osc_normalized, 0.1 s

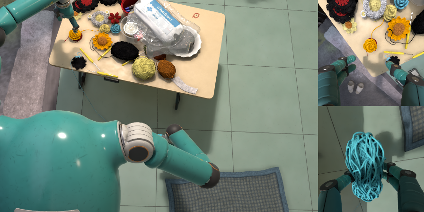R 288 -411 128, 1 0 -100, -99 13 -1, 41, tips 0 -34 145, 12 24 145, -12 24 145. L 710 60 485, 0 0 -100, -70 -72 0, 69, tips 0 44 146, 12 -42 147, -12 -43 147. Camera -155 -209 1877, 34 -8 -94, 1 -100 9

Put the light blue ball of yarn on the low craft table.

[0.000, 0.002, 0.005, 0.000, 0.000, 0.000, 0.67, 0.000, 0.006, 0.004, 0.000, 0.000, 0.000, 0.000, -0.010, -0.001, 0.000, 0.000, 0.000, 0.000, 0.000, 0.000, -0.10, 0.000, 0.000, 0.000, 0.000, 0.000, 0.000, 0.000, 0.000, 0.000]
